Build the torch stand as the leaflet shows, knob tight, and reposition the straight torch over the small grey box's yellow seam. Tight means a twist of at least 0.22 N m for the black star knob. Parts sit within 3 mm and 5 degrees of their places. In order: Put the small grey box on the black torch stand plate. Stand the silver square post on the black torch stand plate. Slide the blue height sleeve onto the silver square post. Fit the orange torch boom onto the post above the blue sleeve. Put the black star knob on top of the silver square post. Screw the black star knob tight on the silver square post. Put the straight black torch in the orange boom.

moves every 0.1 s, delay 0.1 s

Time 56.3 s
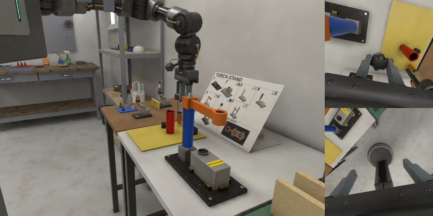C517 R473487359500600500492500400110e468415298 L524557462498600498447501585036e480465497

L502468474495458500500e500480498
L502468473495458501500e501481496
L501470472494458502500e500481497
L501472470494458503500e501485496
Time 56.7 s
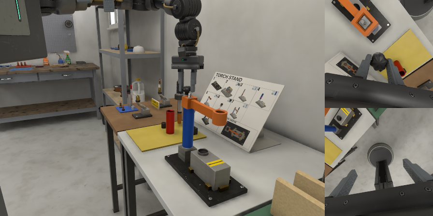C517 R473487359500600500492500400110e468415298 L525545452501600490409505541036e480457496

L501474469493459503500e502488494
L500479469494463504500e503494494
L500483470494468504500
L500490472496476503500
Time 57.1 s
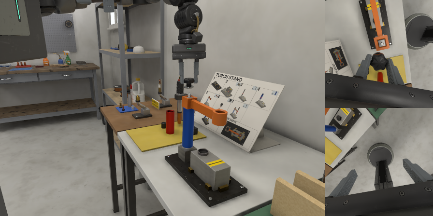C517 R473487359500600500492500400110e468415298 L525536439504599483401502490036e481454494

L500499477497484502500
L500507484498491501500
L500510492
L500507498500499500500
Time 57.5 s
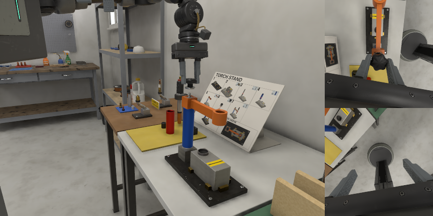C517 R473487359500600500492500400110e468415298 L525537432504598481403499474036e483456491

hold
hold
hold
hold
L499501501
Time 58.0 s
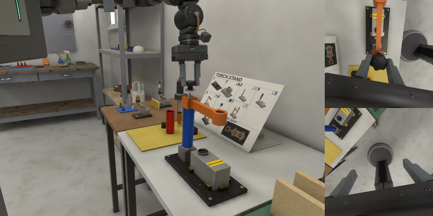C517 R473487359500600500492500400110e468415298 L525538432504598481403499474036e483457491

L499503502499500500500
L499505502
L499505501
L499505501
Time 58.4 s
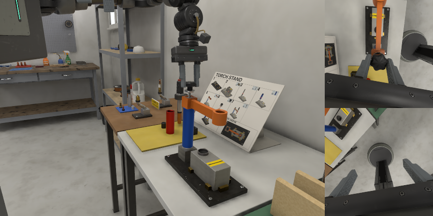C517 R473487359500600500492500400110e468415298 L525539433504598480403499474036e483458492

L500505500
L500505499
L500505499
L500505500
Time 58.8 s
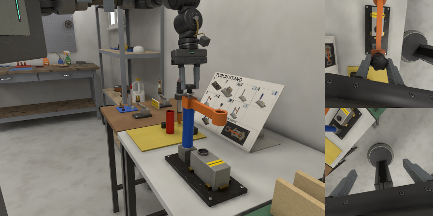C517 R473487359500600500492500400110e468415298 L525541433504598480403499474036e483459492

L500505501
L499505500
L500500500
L500499500
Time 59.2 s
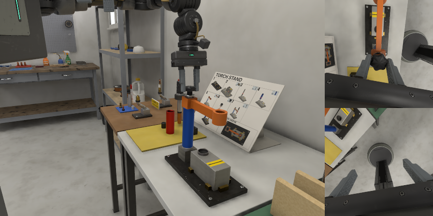C517 R473487359500600500492500400110e468415298 L524542433505598480403500474036e483460492

hold
hold
hold
hold
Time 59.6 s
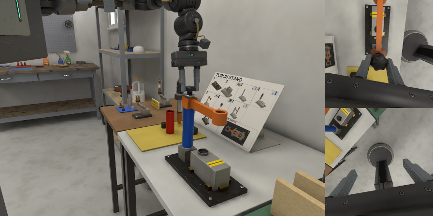C517 R473487359500600500492500400110e468415298 L525542433504598480403499474036e483460492

L499500500500500500514
L499500500500500500513
hold
hold
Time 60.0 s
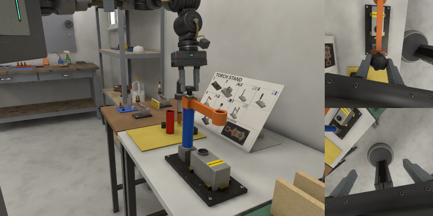C517 R473487359500600500492500400110e468415298 L524543433505598480403499474048e483460492

hold
L500499500502500500500
L500499500505500501500
L500500500508500502500e509488481
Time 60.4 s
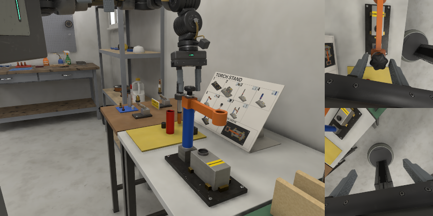C517 R473487359500600500492500400110e468415298 L524542433504598483403500474049e484459490

L499501500510500503500e510483477
L499500500510500502500
L499499500509500502500e508486478
L499499501507500501500
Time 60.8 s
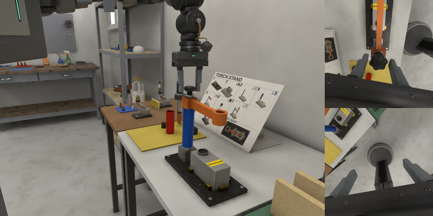C517 R473487359500600500492500400110e468415298 L524543433501600496403500474049e488454481

L500499501504497501500e503490489
L500500502502483501500
L500500501501468500500e501497496
L499501500500460500500e500497498
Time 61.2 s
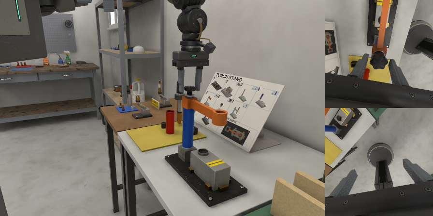C517 R473487359500600500492500400110e468415298 L524543434500600500411500454049e488452478

L500500499500459500500
L500499500500458500500
L500499500500461500500e500497499
L499500500500476500500
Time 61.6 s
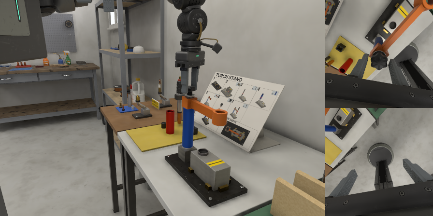C517 R473487359500600500492500400110e468415298 L524542434500600500450500414049e488452478

hold
L500500500500499500500
L500500500500500500460
L500500500500500500460
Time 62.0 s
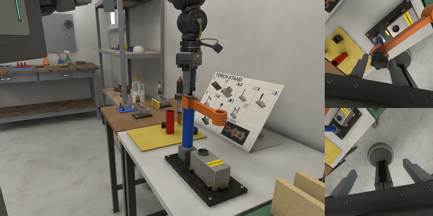C517 R473487359500600500492500400110e468415298 L524542434500600500457500410046e489450477

L500500500500500500460
L500499500500500500463
L500499500500505500500
L500500500500524500500
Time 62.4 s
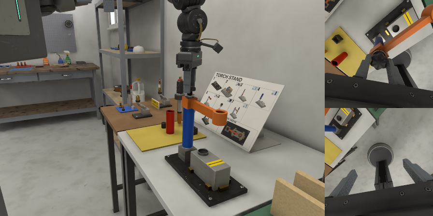C517 R473487359500600500492500400110e468415298 L524543434500600500456500410037e489450477

L500500500500543500500e499491497
L500500500500553500500
L500500500500555500500
L500500499499556500500e499489496
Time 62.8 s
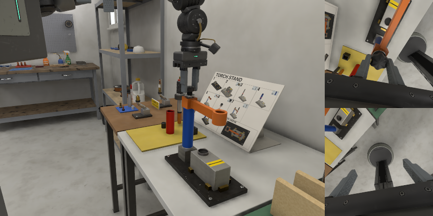C517 R473487359500600500492500400110e468415298 L524543434500600500410500457037e488447476

L500500499499556500500
L499500499499557500500e500497498
L499500500500556500500
L499500500500556501500e500503502
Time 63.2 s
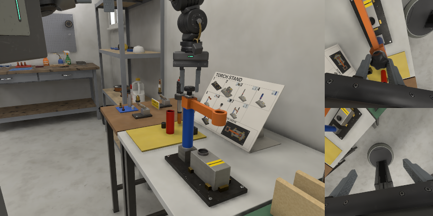C517 R473487359500600500492500400110e468415298 L524543434500600500405500532037e488445475

L499500500500556501500
L499500500500556501500e500501501
L498500500500556501500e500501501
L498500500500557501500
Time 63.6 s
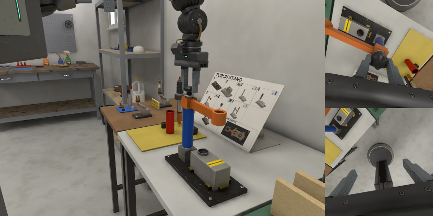C517 R473487359500600500492500400110e468415298 L524543434500600500455500590037e488445475

L499500500500556501500e500500500
L499500500500556501500
L499500501500556501500e500500500
L499500501500556501500e501501498
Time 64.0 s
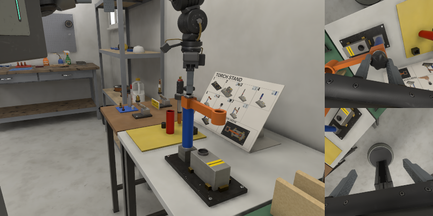C517 R473487359500600500492500400110e468415298 L524543433500600500531500595037e488444475

L499500501500556501500
L498500501500556501500e501502499
L498500501501557501500
L499500501501557501500e501504500
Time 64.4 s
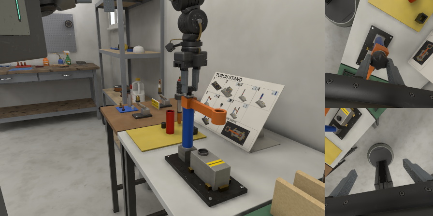C517 R473487359500600500492500400110e468415298 L524543433500600500589500546037e488445475

L499500501500555501500
L499500501500555501500
L499500501500556501500e500499499
L499500500500556500500
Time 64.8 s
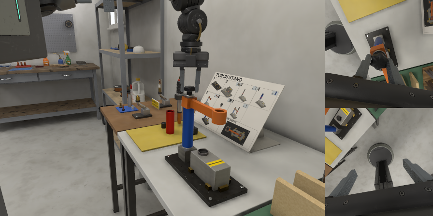C517 R473487359500600500492500400110e468415298 L524543434500600500596500471037e488445475

L500500501500551501500
L500500500500533501500
hold
hold
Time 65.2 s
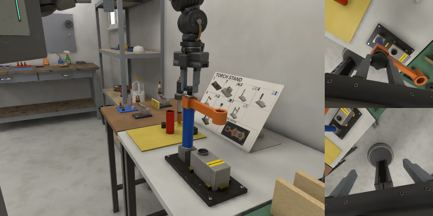C517 R473487359500600500492500400110e468415298 L524543433500600500571500430037e488443474

hold
L499500501500500500514
L499500501500500500512
hold
hold
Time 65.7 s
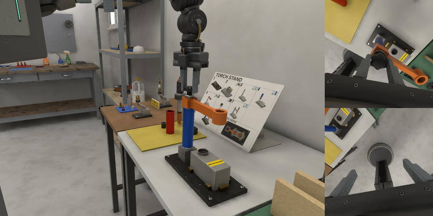C517 R473487359500600500492500400110e468415298 L524543434500600500571500430049e488443474

hold
L500500499500486500500
L500499499500464500500
L500499500500448500500
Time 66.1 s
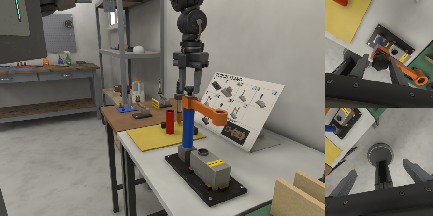C517 R473487359500600500492500400110e468415298 L524543434500600501579500439049e488445475

L500500501500443500500
L500501501500443500500
L500500500500441500500
L500500499500442500500
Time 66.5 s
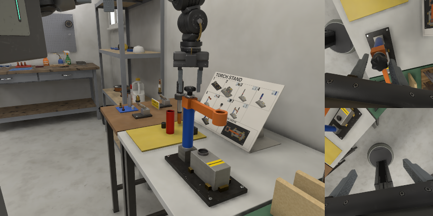C517 R473487359500600500492500400110e468415298 L524543434500600500599500513049e488449477

L499500499500442500500
L499500500501442500500e500502501
L500500500501443500500e500497499
L500499499500442500500
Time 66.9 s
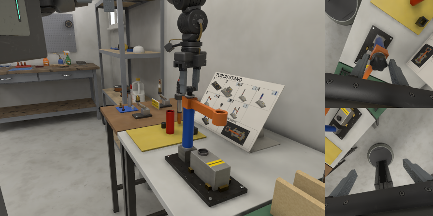C517 R473487359500600500492500400110e468415298 L524543434499600500559500580049e489451477

L500500500500441500500e500500500
L500500501500442500500
L500500500500443500500e500500500
L499500500500441500500e500498499
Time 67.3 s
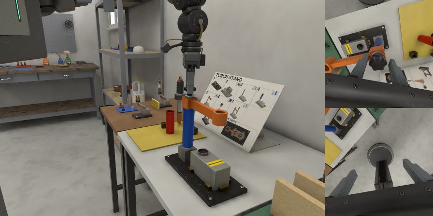C517 R473487359500600500492500400110e468415298 L524543434499600500483500599049e489452478

L500499499500442500500
L500499500500442500500e500500500
L500500500500443500500e500500500
L500500500501442500500
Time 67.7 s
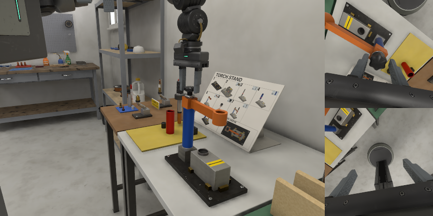C517 R473487359500600500492500400110e468415298 L524543434500600499417500556049e488451478

L499500500501442500500e500499499
L499500500500441500500e500498499
L500499499500442500500e500496498
L500500500500442500500e500498499
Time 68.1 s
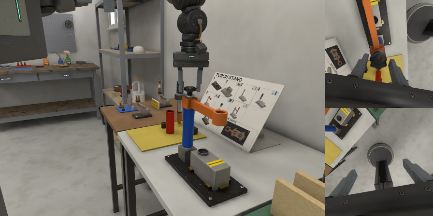C517 R473487359500600500492500400110e468415298 L524543434500600500402500479049e488451478

L500500500500443500500
L500500500500443500500e500499500
L500500500500441500500
L500500500500455500500e500499500
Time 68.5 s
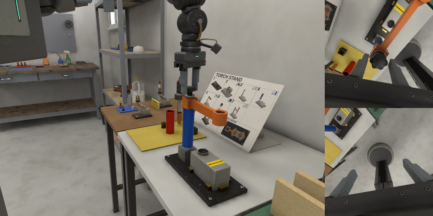C517 R473487359500600500492500400110e468415298 L524543434500600500447500415049e489451478

L499500500500477500500
hold
L499500500500500500460
L500500500500501500460
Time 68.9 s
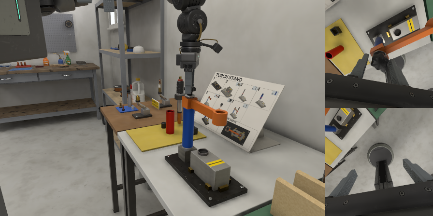C517 R473487359500600500492500400110e468415298 L524543434500600500475500403049e489451478

L500500500500500500460
hold
hold
hold
L500500500500500500460
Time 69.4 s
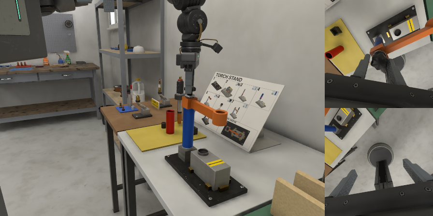C517 R473487359500600500492500400110e468415298 L524543434500600500475500403037e489451478

L500500500500500500490
L500500500500501500490
L500500500500515500490
L500500500500537500500
L500500500500553500500
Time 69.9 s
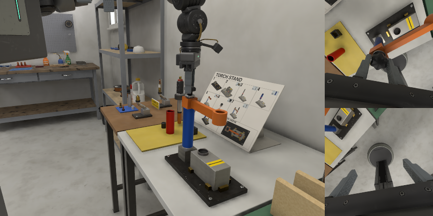C517 R473487359500600500492500400110e468415298 L524543434500600500454500411037e489451477

L500500500500559500500e499489496
L500500500500560500500
L500500500500560500500
L499500499500559500500e499489495
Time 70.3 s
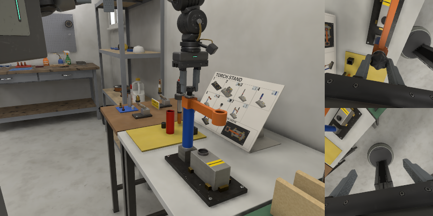C517 R473487359500600500492500400110e468415298 L524543434500600500404500473037e488447476

L499500500500559501500e500495497
L499500500500561501500
L499500500500560501500e500501501
L499500500500560501500
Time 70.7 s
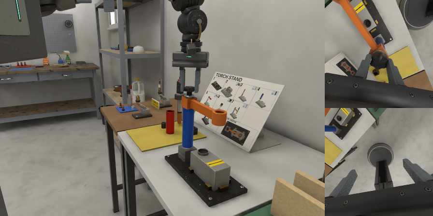C517 R473487359500600500492500400110e468415298 L524543434500600500415500552037e488445475

L499500500500560501500e500499499
L499500500500560501500e500501501
L498500500500560501500
L499500500500560501500e500501501
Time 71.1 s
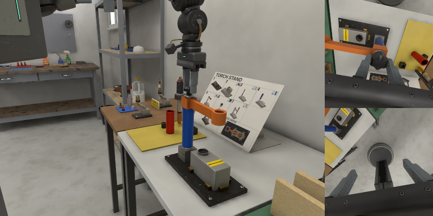C517 R473487359500600500492500400110e468415298 L524543434500600500481500598037e488445475

L499500500500559501500
L499500501500560501500e500500500
L498500501500560501500e500499499
L498500501500560501500e501504500
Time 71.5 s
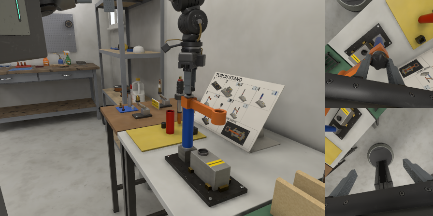C517 R473487359500600500492500400110e468415298 L524543433500600500560500580037e488445475

L499500501500559501500
L499500501500560501500e501499497
L499500501501561501500e501501498
L499500500501561500500
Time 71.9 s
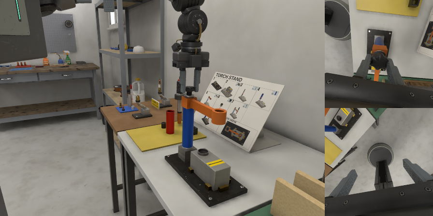C517 R473487359500600500492500400110e468415298 L524543433500600500599500511037e488445475

L499500501500560501500e500501500
L500500501500560501500
L500500501500559501500
L499500500500545500500
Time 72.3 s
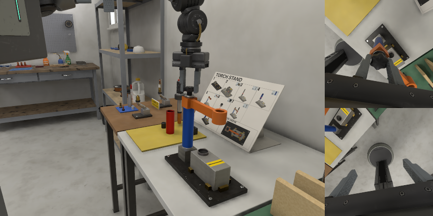C517 R473487359500600500492500400110e468415298 L524543434500600500575500434037e488444474

L499500500500523500500
hold
hold
L500500501500500501515
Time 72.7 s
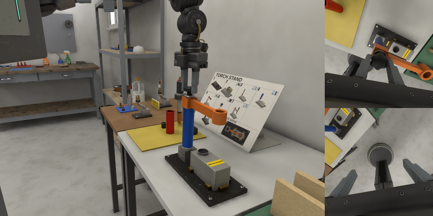C517 R473487359500600500492500400110e468415298 L524543434500600500560500420037e488443474

L500500501500500501512
hold
L499500500
hold
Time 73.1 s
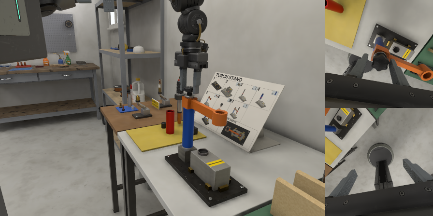C517 R473487359500600500492500400110e468415298 L524543434500600500560500420052e488443474

L500500499500486500500
L500500500501464500500
L500500500501448500500
L500500500500443499500
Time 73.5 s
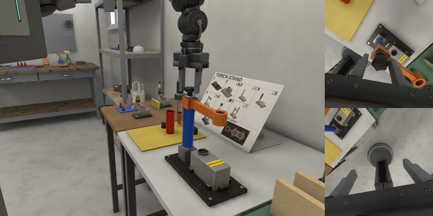C517 R473487359500600500492500400110e468415298 L524543434499600501587501450049e488445474

L500500500500441499500
L500500500500442500500
L499500500500443500500
L499500500500443500500
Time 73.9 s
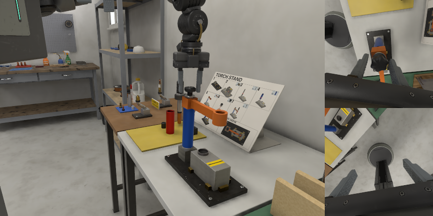C517 R473487359500600500492500400110e468415298 L524543434499600500596501528049e489450477

L499500500500441500500e500506503
L500500500500442500500e500498499
L500500500501442500500
L500499499501442500500e500501501
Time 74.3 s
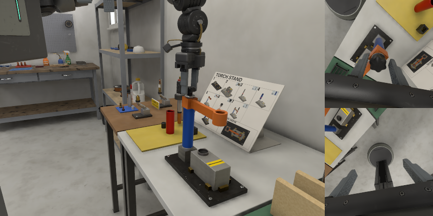C517 R473487359500600500492500400110e468415298 L524543434499600500547500589049e489451477

L500499499500441500500e500500500
L500500500500443500500
L500500501500442500500e499499502
L500500501500441500500
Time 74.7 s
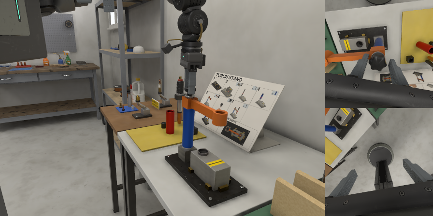C517 R473487359500600500492500400110e468415298 L524543434499600500468500595049e489452478

L500499500500442500500e500500500
L499501499501442500500e500498499
L500500499501442500500
L499500500500443500500e500500500
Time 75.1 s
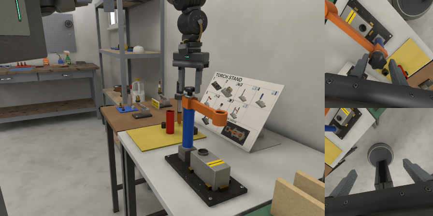C517 R473487359500600500492500400110e468415298 L524543434500600500414500551049e489452478

L500500500500442500500e500498499
L500499500500442500500
L500500500500442500500e500498499
L500500500500442500500
